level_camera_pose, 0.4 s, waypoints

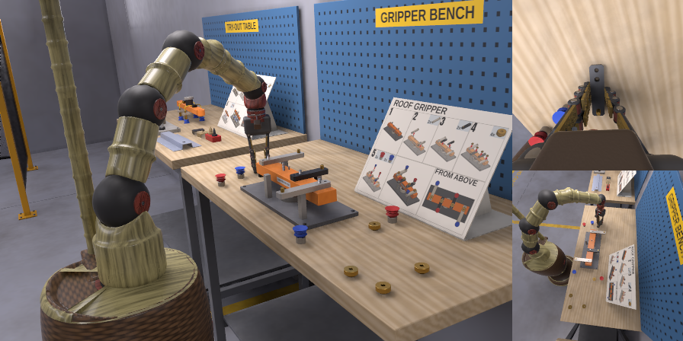R -26 497 1700, 0 100 0, 100 0 7, 27. Base. Camera 521, -2 29 96, 100 8 0
R494624675500600500600500507027 B500500500

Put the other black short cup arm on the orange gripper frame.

R494610674500600500600500506016
